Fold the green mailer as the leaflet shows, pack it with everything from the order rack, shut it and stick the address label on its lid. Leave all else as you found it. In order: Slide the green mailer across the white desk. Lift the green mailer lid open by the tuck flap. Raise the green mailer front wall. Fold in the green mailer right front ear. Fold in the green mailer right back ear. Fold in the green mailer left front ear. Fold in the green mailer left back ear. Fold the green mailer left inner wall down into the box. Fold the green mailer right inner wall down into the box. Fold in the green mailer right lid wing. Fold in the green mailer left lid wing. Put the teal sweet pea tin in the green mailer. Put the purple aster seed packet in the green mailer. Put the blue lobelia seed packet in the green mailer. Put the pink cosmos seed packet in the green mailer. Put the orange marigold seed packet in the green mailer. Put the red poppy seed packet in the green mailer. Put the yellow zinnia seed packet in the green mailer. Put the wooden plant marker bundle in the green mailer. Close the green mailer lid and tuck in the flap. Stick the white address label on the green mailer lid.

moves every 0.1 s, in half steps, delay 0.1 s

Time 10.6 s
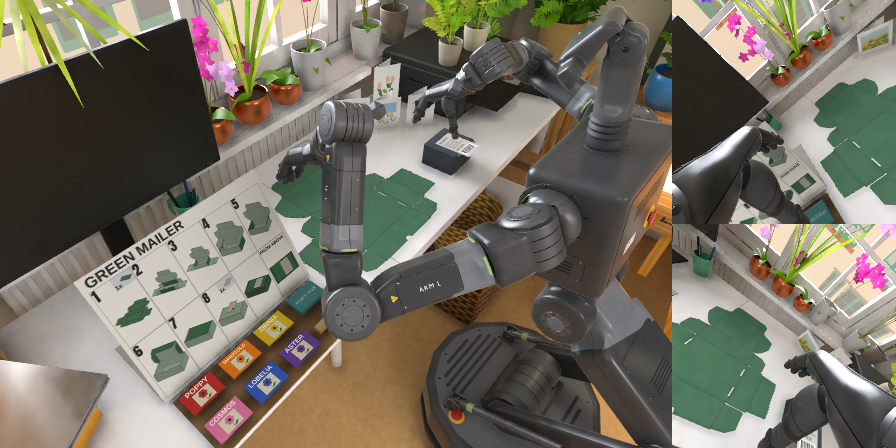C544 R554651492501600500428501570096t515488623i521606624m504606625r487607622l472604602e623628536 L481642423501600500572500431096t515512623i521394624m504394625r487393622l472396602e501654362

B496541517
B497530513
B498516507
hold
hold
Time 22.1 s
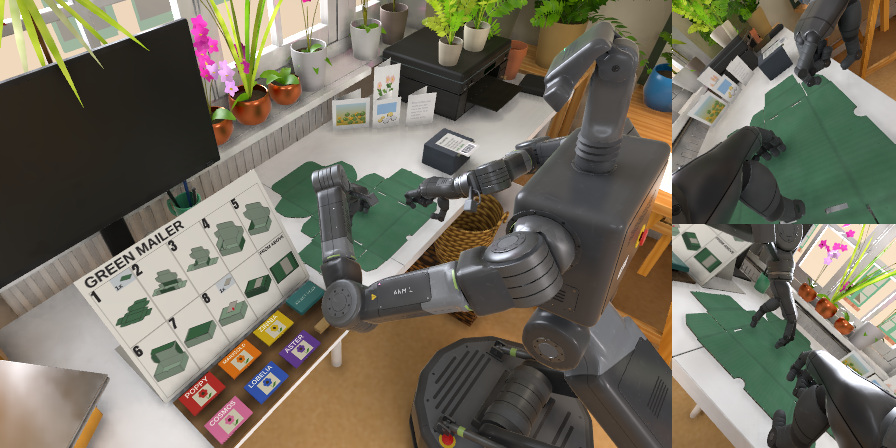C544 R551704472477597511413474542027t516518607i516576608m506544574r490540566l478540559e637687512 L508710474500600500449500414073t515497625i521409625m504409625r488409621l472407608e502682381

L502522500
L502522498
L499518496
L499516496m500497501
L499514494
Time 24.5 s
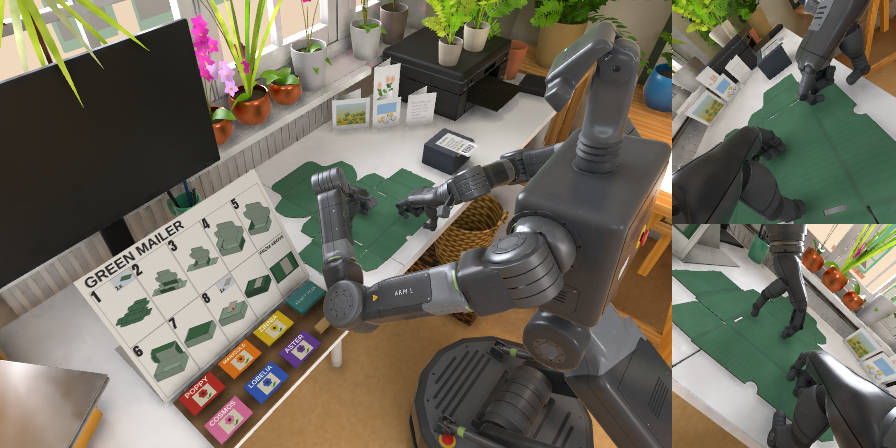C544 R547712470494600506419492559027t516518607i516576608m506544574r490540566l478540559e625692505 L508711474501600500448501414073t515497625i521409625m504409625r488409621l472407608e503682381

R502510500 Lt500501500i500501501m499497501
R500508500 Lt500496500i500504501m500501500
Lt500489500i500508501m500503500
Lt501481500i500510500m500506500
hold
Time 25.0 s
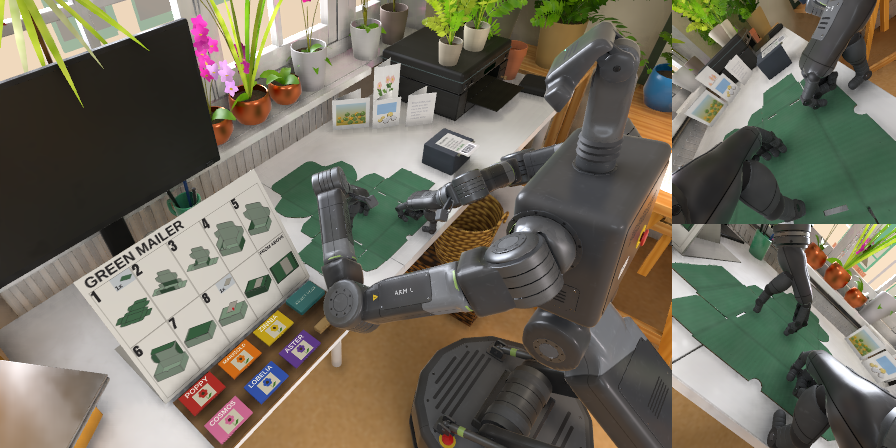C544 R547715470494600506419492558027t516518607i516576608m506544574r490540566l478540559e625692505 L508711474501600500449501414069t515495625i521413626m504410625r488409621l472407608e503682381

Lt501486500i500505500m500503500
Lt500493499i500499500m500499500
Lt500497499i500497500m500498500
R502496500 Lt500500499i500496500m500497500
L502510498t500503500i500495500
Lt500504500i500494500m500497500
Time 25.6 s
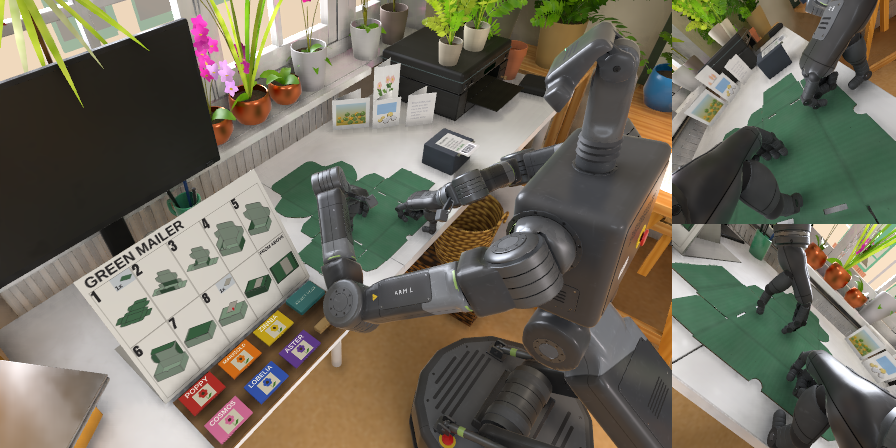C544 R547714470494600506419492558027t516518607i516576608m506544574r490540566l478540559e625692505 L507711474501600500449500414059t515489624i521418626m504413625r488409621l472407608e503682381

L502512498t500505500
Li500496500
Lt500505500i500496500
hold
R502500500 Lt500505500m500499500
hold
R502502500 Lt500506500
R500502500
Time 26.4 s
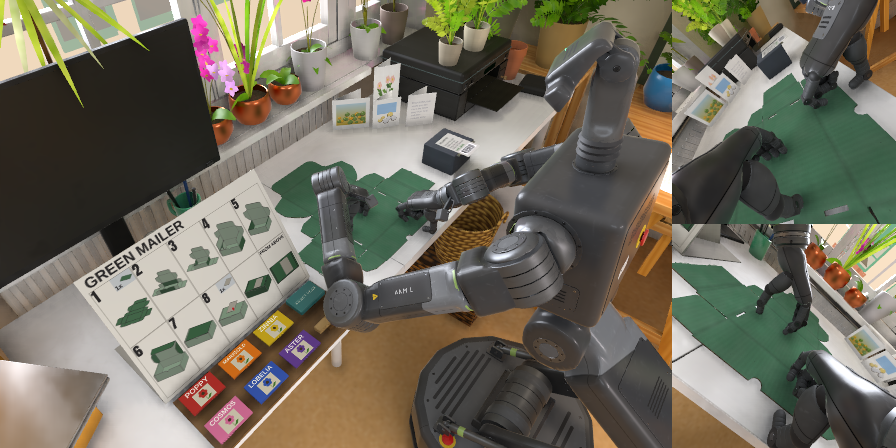C544 R547714470494600506419492558027t516518607i516576608m506544574r490540566l478540559e626692505 L508711475501600500449501414063t515490624i521414626m504410625r488409621l472407608e503682381

R500502500
hold
R500500498
R500502498
hold
R502502500
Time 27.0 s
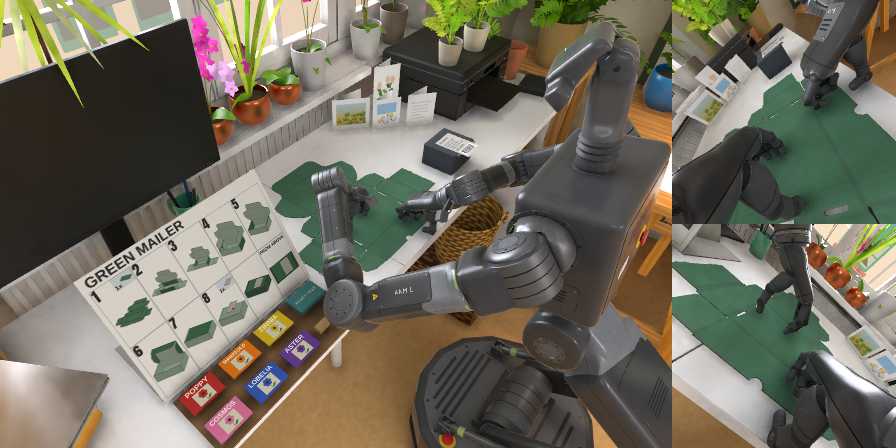C544 R547715470494600506419492558027t516518607i516576608m506544574r490540566l478540559e626693505 L508711475501600500449501414065t515492624i521414626m504410625r488409621l472407608e503682381

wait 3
R500500500
R498502502t500499500
R498500502
R498500502
R496500503
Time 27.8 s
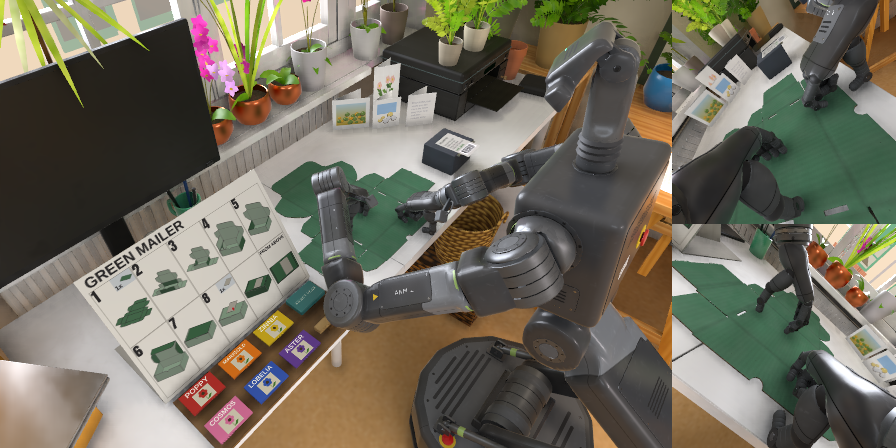C544 R547715470494600505419492558028t516517607i516576608m506544574r490540566l478540559e626693505 L508711474501600500449501414066t515493624i521414626m504410625r488409621l472407608e503682381

R496500503
R496500503
R498500502
R496500503
hold
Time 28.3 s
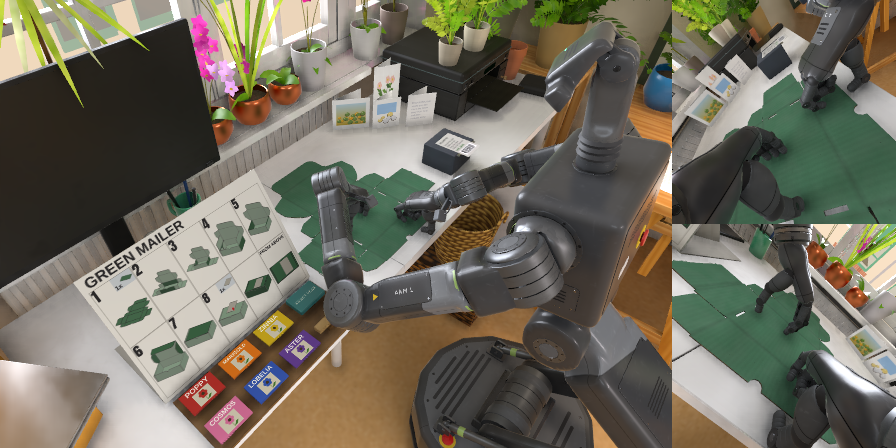C544 R546715471494600505419492558028t516517607i516576608m506544574r490540566l478540559e626693505 L508711474501600500449501414066t515493624i521414626m504410625r488409621l472407608e503682381

R496500503
R498500502t500501500
R499500504
R498500502
R498500502
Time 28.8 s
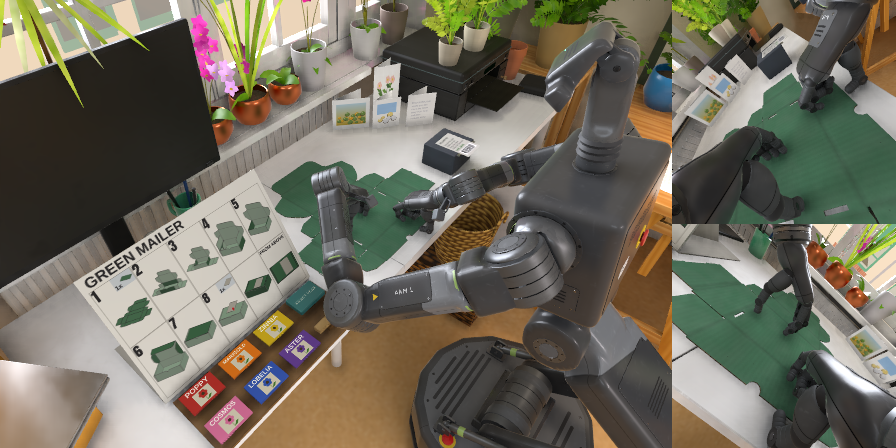C544 R546715472494600506419492558027t516518606i516576608m506544574r490540566l478540559e626692505 L508711474501600500449501414066t515493624i521414626m504410625r488409621l472407608e503682381

R496500503
hold
R496500503
R496500503
R500498500500500500500
hold
Rt500501499
